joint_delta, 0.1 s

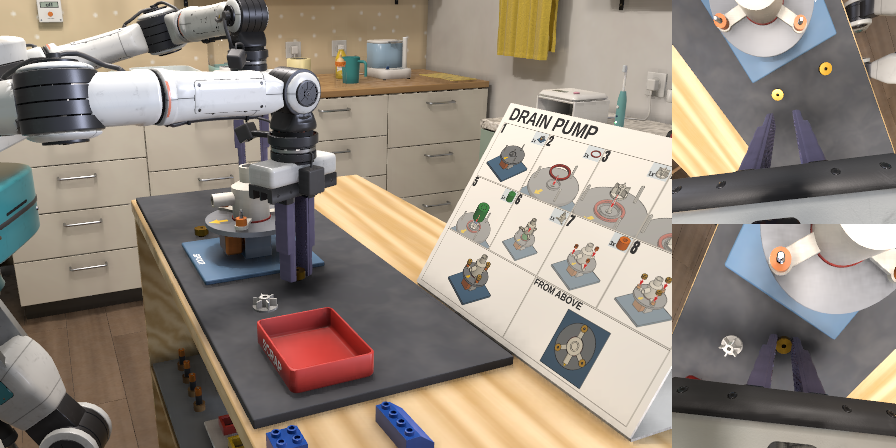R joints 99 20 -101 59 -79 87 -98, 594 -159 37, 0 0 -100, 70 72 0, 22. L joints 107 26 -94 80 -76 96 -36, 515 126 128, 0 0 -100, -100 0 0, 28. Torso joints 303. Camera 613 -1081 416, 4 95 -32, 100 -4 0

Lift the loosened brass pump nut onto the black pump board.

R494502498504497492510478
